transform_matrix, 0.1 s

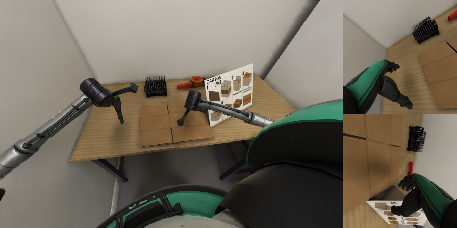R 427 -347 958, -7 -73 -68, 95 16 -27, 58, tips 15 11 125, 21 84 126, 4 84 125, -12 85 122, -28 87 109. L 507 46 1019, 0 0 -100, -100 0 0, 96, tips 15 12 123, 21 -106 124, 4 -106 125, -13 -107 122, -28 -104 102. Base. Camera 82 -30 1426, 60 -26 -76, -39 -92 1
right matrix: -0.310 0.948 -0.071 0.427 0.661 0.162 -0.732 -0.347 -0.683 -0.274 -0.677 0.958; gripper: 0.058; thumb: 0.015 0.011 0.125; index: 0.021 0.084 0.126; middle: 0.004 0.084 0.125; ring: -0.012 0.085 0.122; little: -0.028 0.087 0.109
left matrix: 0.000 -1.000 0.000 0.507 -1.000 0.000 0.001 0.046 -0.001 0.000 -1.000 1.019; gripper: 0.096; thumb: 0.015 0.012 0.123; index: 0.021 -0.106 0.124; middle: 0.004 -0.106 0.125; ring: -0.013 -0.107 0.122; little: -0.028 -0.104 0.102
base: 0.000 0.000 0.000

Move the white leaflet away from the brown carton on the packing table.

right matrix: -0.368 0.928 -0.052 0.434 0.531 0.164 -0.831 -0.352 -0.763 -0.334 -0.554 0.963; gripper: 0.060; thumb: 0.015 0.009 0.125; middle: 0.004 0.085 0.125
left matrix: 0.000 -1.000 0.000 0.507 -1.000 0.000 0.000 0.046 0.000 0.000 -1.000 1.019
